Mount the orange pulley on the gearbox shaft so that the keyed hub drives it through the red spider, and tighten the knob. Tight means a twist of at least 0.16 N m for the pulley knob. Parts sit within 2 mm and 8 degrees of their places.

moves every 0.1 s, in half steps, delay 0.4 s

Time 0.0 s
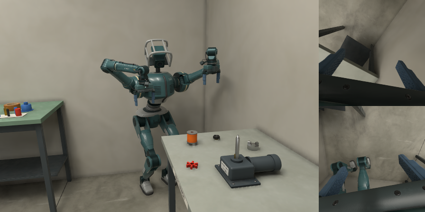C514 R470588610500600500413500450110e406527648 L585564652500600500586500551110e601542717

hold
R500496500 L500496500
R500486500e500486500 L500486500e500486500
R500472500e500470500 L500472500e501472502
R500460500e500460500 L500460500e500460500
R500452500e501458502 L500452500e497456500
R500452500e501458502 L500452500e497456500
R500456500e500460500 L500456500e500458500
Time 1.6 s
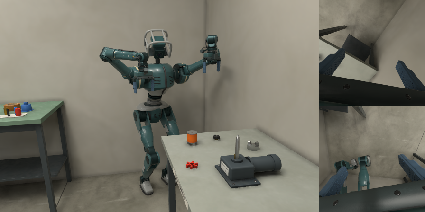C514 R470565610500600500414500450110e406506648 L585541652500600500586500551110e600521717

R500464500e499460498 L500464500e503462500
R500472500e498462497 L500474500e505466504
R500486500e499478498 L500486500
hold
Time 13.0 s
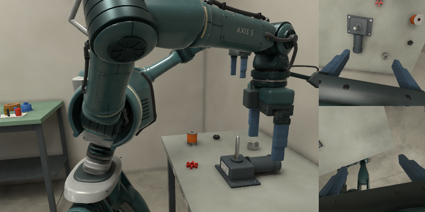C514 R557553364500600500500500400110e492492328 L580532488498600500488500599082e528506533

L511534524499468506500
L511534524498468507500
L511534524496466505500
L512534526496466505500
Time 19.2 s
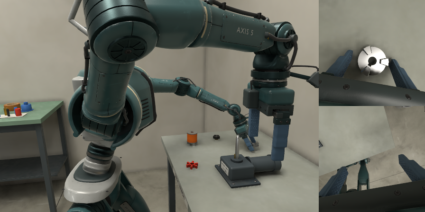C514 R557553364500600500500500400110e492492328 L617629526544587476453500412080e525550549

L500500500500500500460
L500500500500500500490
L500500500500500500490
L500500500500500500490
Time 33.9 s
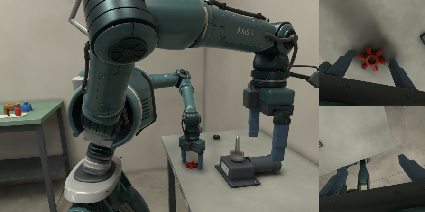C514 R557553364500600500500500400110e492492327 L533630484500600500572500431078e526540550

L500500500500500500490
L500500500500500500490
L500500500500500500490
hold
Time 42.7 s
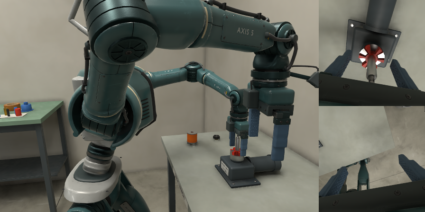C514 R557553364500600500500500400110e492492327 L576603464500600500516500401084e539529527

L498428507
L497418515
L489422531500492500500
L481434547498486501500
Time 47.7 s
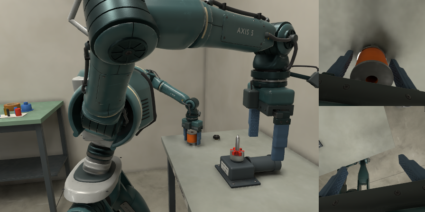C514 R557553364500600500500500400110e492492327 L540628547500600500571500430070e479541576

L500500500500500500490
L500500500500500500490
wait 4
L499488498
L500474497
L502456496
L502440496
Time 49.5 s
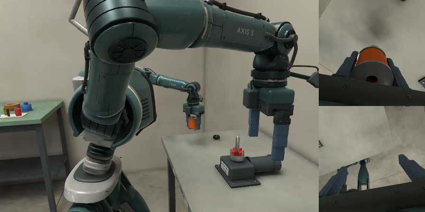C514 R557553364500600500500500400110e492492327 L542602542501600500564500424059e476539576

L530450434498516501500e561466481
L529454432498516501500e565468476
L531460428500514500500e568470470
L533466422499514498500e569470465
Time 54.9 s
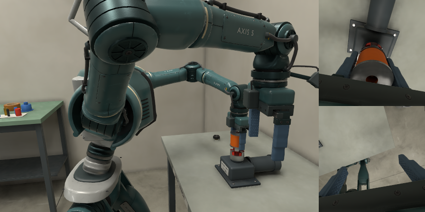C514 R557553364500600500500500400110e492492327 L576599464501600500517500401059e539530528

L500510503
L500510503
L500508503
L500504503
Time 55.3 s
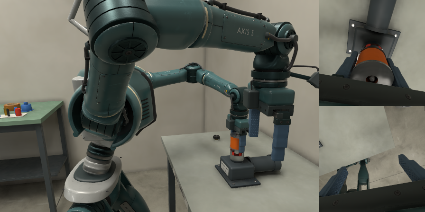C514 R557553364500600500500500400110e492492327 L576601464501600500517500401059e539531528

L500504503
hold
L500506503
hold
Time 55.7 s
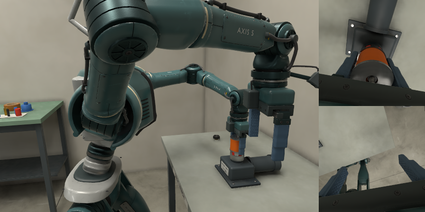C514 R557553364500600500500500400110e492492327 L576603464501600500517500401059e539532528

L500508503
hold
L500498500
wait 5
L500500503500500500519
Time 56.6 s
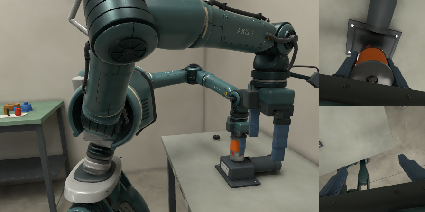C514 R557553364500600500500500400110e492492327 L576603464501600500517500401059e539532528

hold
hold
hold
hold
hold
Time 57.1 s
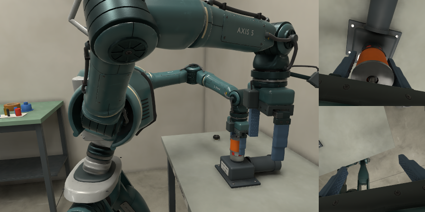C514 R557553364500600500500500400110e492492327 L576603464501600500517500401074e539532528

L499488498
L499472498
L500456500
L500444503
L499430506
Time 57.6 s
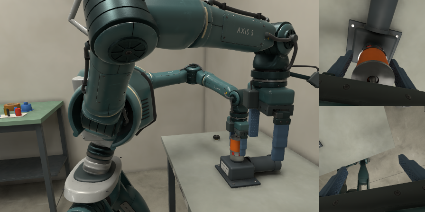C514 R557553364500600500500500400110e492492327 L576602464500600500517500401078e539531528

L501420512
L502418529
L501426547500498500500
L500452566500496500500
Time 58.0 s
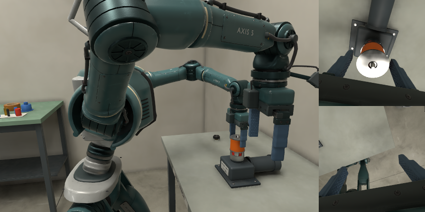C514 R557553364500600500500500400110e492492327 L576590465501600500517500401078e537526529

L500478578501494502500
L500498586501494502500
L503510586500494500500
L501518587500494500500e462508552
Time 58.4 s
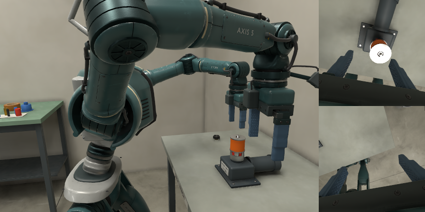C514 R557553364500600500500500400110e492492327 L576575474501600500518499402078e532520536

L500522586501494502500
L501524583501494502500
L501528583500492500500
L501530583500492500500
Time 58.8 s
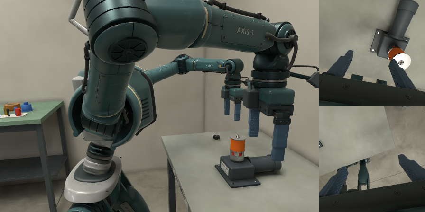C514 R557553364500600500500500400110e492492327 L576577493501600500523500403078e525522548

L501534583500494500500
L501534580500494500500
L499534581500494500500
L501536583502494499500
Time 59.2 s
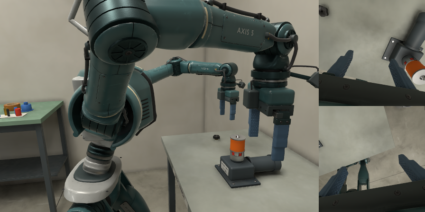C514 R557553364500600500500500400110e492492327 L576582511500600500528500404078e516526557

L502538582502492499500
L502540582501492502500e477510515
L504540580500494500500
L505544575500494500500
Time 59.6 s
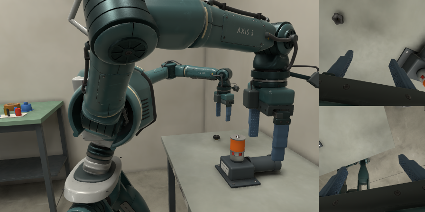C514 R557553364500600500500500400110e492492327 L576590529500600500532499405078e509531564

L502552569500494500500
L503560563502494499500
L503564556502496499500
L502562542
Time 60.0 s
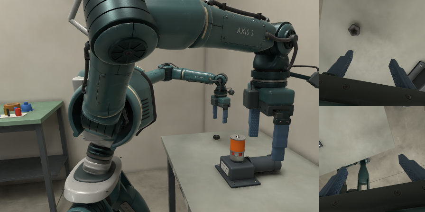C514 R557553364500600500500500400110e492492327 L576599546500600500537500407078e505534566

L501556527
L498544514
L499532506
L501516502
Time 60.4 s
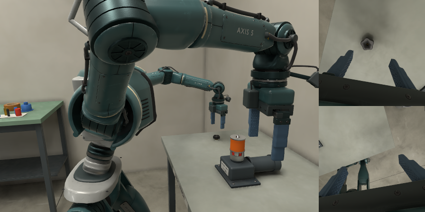C514 R557553364500600500500500400110e492492327 L576613558500600500540500408078e504538567

hold
L500500500500498500500
hold
hold
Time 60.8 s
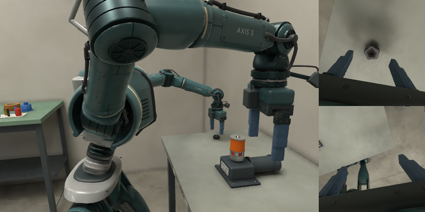C514 R557553364500600500500500400110e492492327 L576620560500600500539500408078e505541566

L500506500500500500480
L500514500
L498522501
L498528501
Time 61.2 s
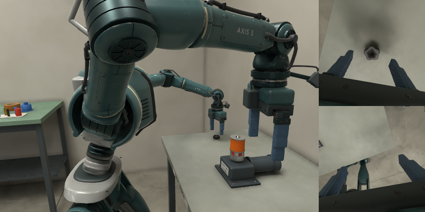C514 R557553364500600500500500400110e492492327 L576620560500600500540500408078e505541566

L500530500
L500528500
L498522501
L498516501
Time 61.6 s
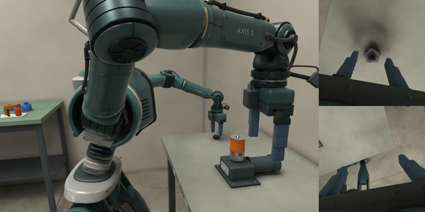C514 R557553364500600500500500400110e492492327 L576624560500600500540500408058e506543566

hold
hold
hold
L500500500500500500460
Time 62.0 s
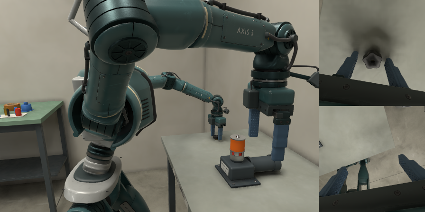C514 R557553364500600500500500400110e492492327 L576629560500600500540500408058e507544565

L500500500500500500460
L500500500500500500460
L500500500500500500460
L500500500500500500461
hold
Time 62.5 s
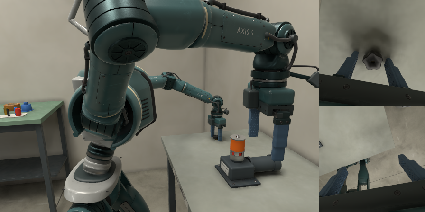C514 R557553364500600500500500400110e492492327 L576630560500600500540500408048e507545565

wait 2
L500488500
L500474500
L500458497e492480506
L501446494e492474506
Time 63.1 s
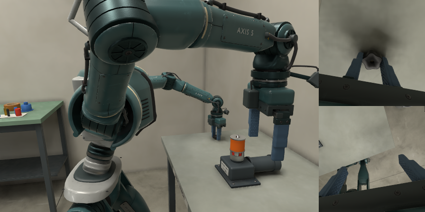C514 R557553364500600500500500400110e492492327 L576630560500600500540500408037e507545565

L497434487500498500500
L498424481500496500500
L500420474500494500500
L502420466500494500500
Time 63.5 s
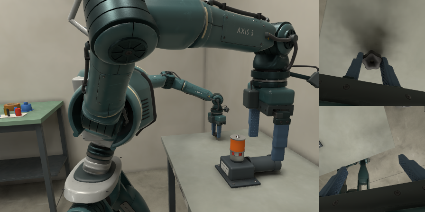C514 R557553364500600500500500400110e492492327 L576623560500600500540500408037e506541566

L501424459500494500500
L499430453498492501500
L499438443498492501500
L501446436501494502500
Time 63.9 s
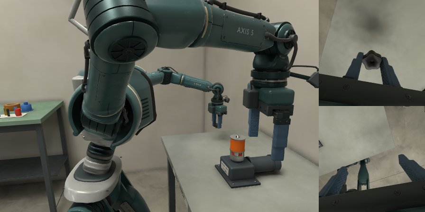C514 R557553364500600500500500400110e492492327 L576606555501600500543500410037e503536568

L502450430501494502500e519474485
L500456427500492500500
L499462423500492500500
L500466422498492501500
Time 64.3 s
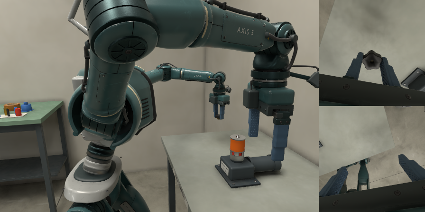C514 R557553364500600500500500400110e492492327 L576592544501600500548500412037e505532566

L499470420498494501500
L498474418500494500500
L498478418500492500500
L497480417500492500500e531480468
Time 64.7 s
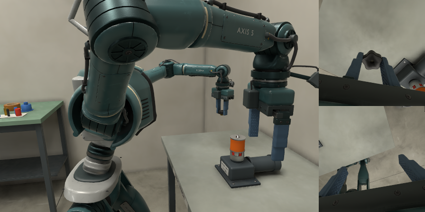C514 R557553364500600500500500400110e492492327 L576583528501600501553500415037e510527562

L497484417499494498500e532480466
L497486414497494500500e534482462
L497490417498492501500e537482454
L498494418500492500500e536486452
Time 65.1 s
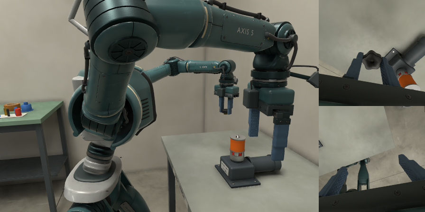C514 R557553364500600500500500400110e492492327 L576577510500600501558500418037e518523556

L497498417500492500500
L497500417500494500500
L501506416500494500500
L502514418
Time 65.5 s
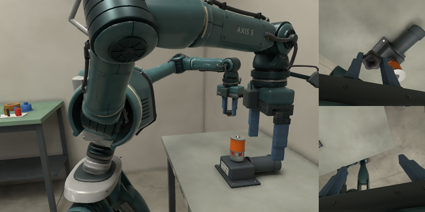C514 R557553364500600500500500400110e492492327 L575574492500600500562500422037e526520546

L501524429
L500530447499498498500
L500532467
L499528486
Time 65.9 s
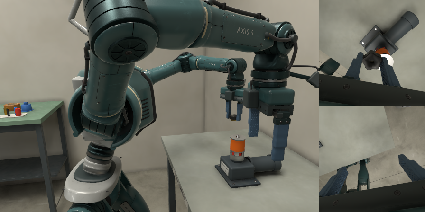C514 R557553364500600500500500400110e492492327 L575575474500600501566500425037e534519534

L501516494
L500506500
hold
hold
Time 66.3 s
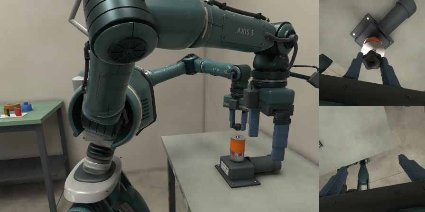C514 R557553364500600500500500400110e492492327 L575582464501600500566500425037e537521528

L500500500
L500502500
L500504500500500503500
L498506501
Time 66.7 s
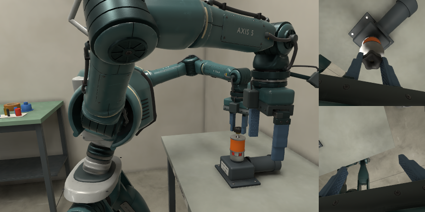C514 R557553364500600500500500400110e492492327 L576583464501600500566500425037e537522528

L498506501
L501506502
L500504500
L500504500
L500504500
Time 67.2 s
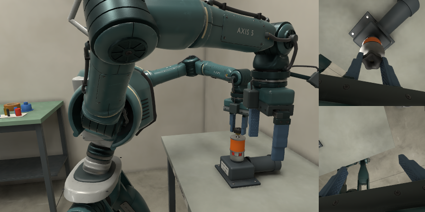C514 R557553364500600500500500400110e492492327 L575584464500600500566500425037e537523528

L500504500
L500504500
L498504501
L500504500
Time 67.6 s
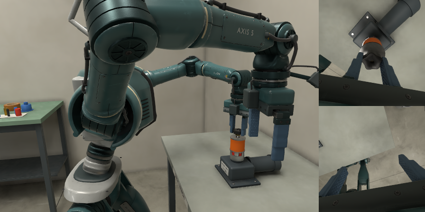C514 R557553364500600500500500400110e492492327 L575585464500600500566500425037e537523528

hold
L498506501
hold
L500500500
hold
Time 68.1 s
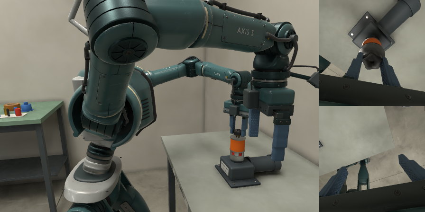C514 R557553364500600500500500400110e492492327 L576586464500600500566500425037e537523528

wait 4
L498500501500502500500
L498502501500510500500
L498502501500522500500
L498504501500536500500
L498504501500546500500
L498504501500558500500
L498504501500570500500
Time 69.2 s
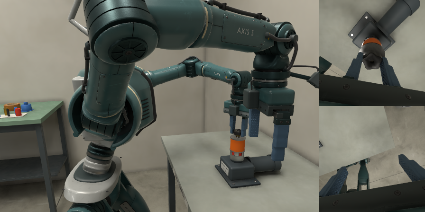C514 R557553364500600500500500400110e492492327 L576586464500600500560500420037e537524528

L498504501500576500500
L498504501500576500500
L500504500500574500500
L500502500500574500500
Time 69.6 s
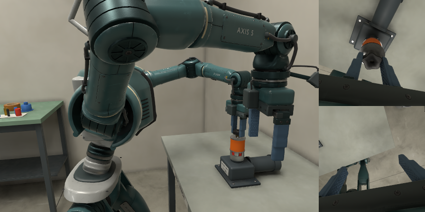C514 R557553364500600500500500400110e492492327 L576586464500600500523500403037e538525528

L500502500498576501500
L500504500498576501500
L500504500500576500500
L500502500498576501500
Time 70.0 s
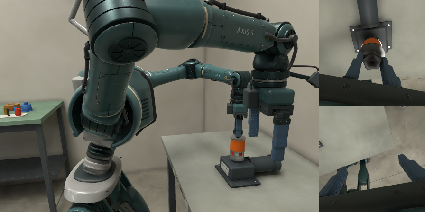C514 R557553364500600500500500400110e492492327 L576586464500600500468500405037e538527529

L500502500498576501500
L499504498500574500500
L499504498498574501500
L500502497498576501500
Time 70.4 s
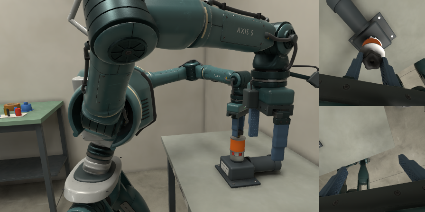C514 R557553364500600500500500400110e492492327 L576586464500600500422500437037e538528529

L500502497498576501500
L500504497498576501500
L499504498498576501500
L499502498498576501500
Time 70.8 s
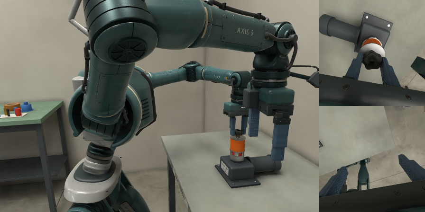C514 R557553364500600500500500400110e492492327 L576586464500600500401500487037e538530529

L498502497498576501500
L498504497498574501500
L498504497498574501500
L498502497498576501500
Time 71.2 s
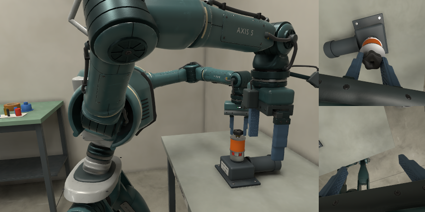C514 R557553364500600500500500400110e492492327 L576586464500600500409500542037e538531529

L498502497500576503500
L498504497498576501500
L498504497498576501500
L498504497501576502500
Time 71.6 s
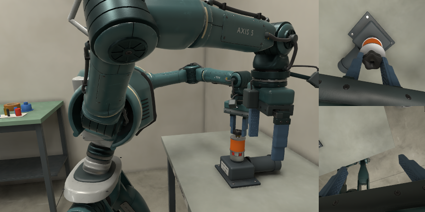C514 R557553364500600500500500400110e492492327 L576586464500600500445500583037e538532529

L496502498500574500500
L496502498498572501500
L496504498501566502500
L496504498501556502500
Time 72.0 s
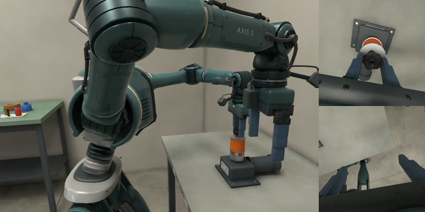C514 R557553364500600500500500400110e492492327 L576586464500600500497500600037e538533529

L496504498500542503500
L496504498498528501500
L496502498500516500500
hold
